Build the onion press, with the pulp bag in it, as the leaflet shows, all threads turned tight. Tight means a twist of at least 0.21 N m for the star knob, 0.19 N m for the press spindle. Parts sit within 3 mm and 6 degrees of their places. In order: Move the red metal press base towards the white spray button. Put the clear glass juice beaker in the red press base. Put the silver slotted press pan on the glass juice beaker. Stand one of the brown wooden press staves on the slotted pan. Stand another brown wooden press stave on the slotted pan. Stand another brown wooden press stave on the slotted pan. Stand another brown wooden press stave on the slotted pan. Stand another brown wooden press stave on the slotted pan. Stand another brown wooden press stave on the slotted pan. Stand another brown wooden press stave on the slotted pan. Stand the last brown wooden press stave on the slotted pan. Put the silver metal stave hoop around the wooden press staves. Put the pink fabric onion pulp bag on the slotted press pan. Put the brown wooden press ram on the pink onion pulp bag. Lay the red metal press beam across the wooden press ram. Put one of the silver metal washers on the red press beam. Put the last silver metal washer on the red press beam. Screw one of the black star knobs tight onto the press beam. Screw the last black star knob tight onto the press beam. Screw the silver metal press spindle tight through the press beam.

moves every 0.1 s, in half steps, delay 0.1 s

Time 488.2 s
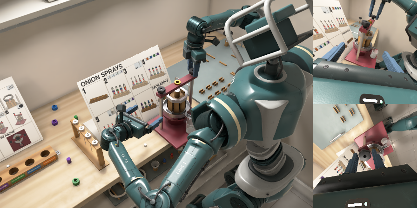C542 R531703526498600503540503408039e591663568 L485712476558520579581500441108e493701369

R500500500500500500500
R500500500500500500496
hold
hold
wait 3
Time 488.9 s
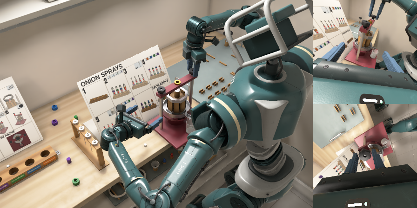C542 R531703526498600503540504408036e591663568 L485712476558520579581500441108e493701369

R500500500500500500496
hold
R500500500500500500496
hold
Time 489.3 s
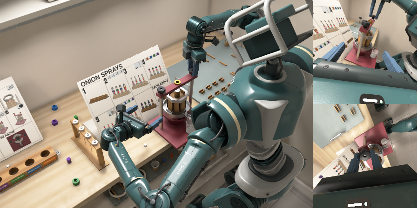C542 R531703526498600503540504408028e591663568 L485712476558520579581500441108e493701369

R500500500500500500496
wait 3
R500500500499516502500
R500500500499536502500
R500502500499562502500
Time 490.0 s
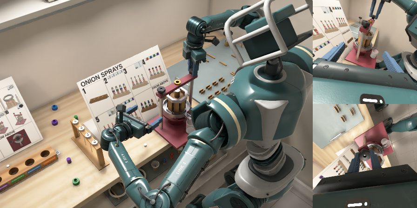C542 R531703526498600503533504406028e591663568 L485712476558520579581500441108e493701369

R500502500497586503500
R500502500497598503500
R500502500497600503500e508480496
R500502500497600503500
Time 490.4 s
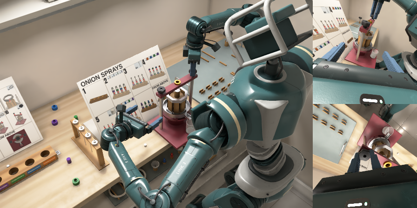C542 R531703526498600503472502404028e592660568 L485712476558520579581500441108e493702369

R500500500497602503500
R501500498497600503500
R500500497497596503500e507478495
R500500497499576502500
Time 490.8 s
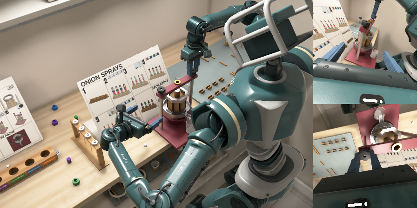C542 R531703526498600503415500447028e594656567 L485712476558520579581500441108e493702369

R500500497499550502500
R500500497499524502500
hold
hold
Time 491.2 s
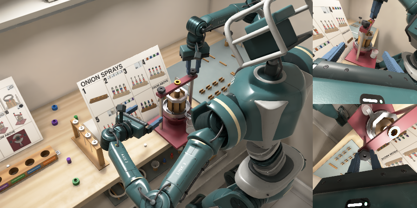C542 R531703526498600503403499477028e594654566 L485712476558520579581500441108e493702369

R500500497500514500500
R500500497499534502500
R500500497499562502500
R498500499497586503500
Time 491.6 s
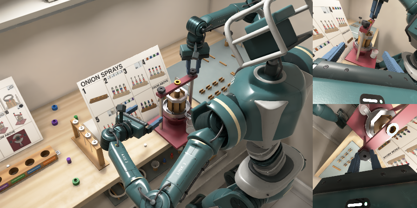C542 R531703526499600503400499494028e595653566 L485712476558520579581500441108e493702369

R498500499497598503500e506476492
R498500499497600503500
R498500499497600503500
R497500497497600503500
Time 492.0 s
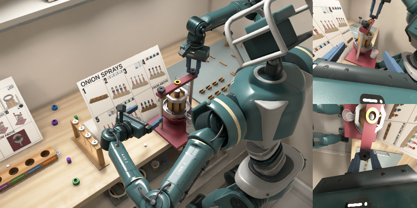C542 R531703526499600502420497560028e596648565 L486712476558520579581500441108e493702369

R497500497497600503500e506472487
R497500497497596503500
R498500499499576502500
R497500500499550502500
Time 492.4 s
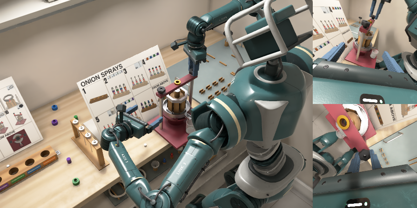C542 R531703526498600502478498597028e597644562 L486712476558520579581500441108e493702369

R497500500499526502500
hold
hold
R497500500500514500500
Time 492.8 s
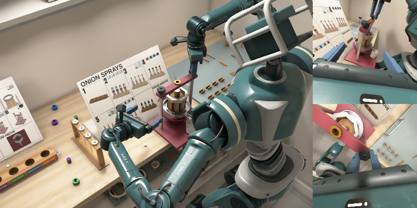C542 R531703526498600502494498600028e597643562 L485712476558520579581500441108e493702369

R497500500499534502500
R497500500499562502500
R497500500499586502500e504474483
R497500500497598503500
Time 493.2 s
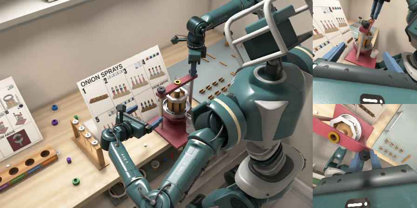C542 R531703526498600502527499596028e598640560 L486712476558520579581500441108e493702369

R497500500497600503500
R497500500499600502500
R497500500499602502500
R497500500497602503500e504466473
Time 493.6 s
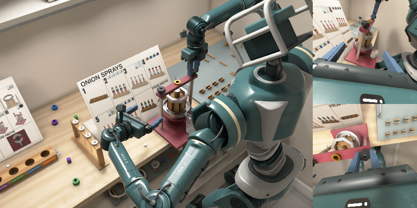C542 R531703526498600502584501554028e599634556 L486712476558520579581500441108e493702369

R499500502499596502500
R499500502499576502500
R499500502499550502500
R499500502500524500500
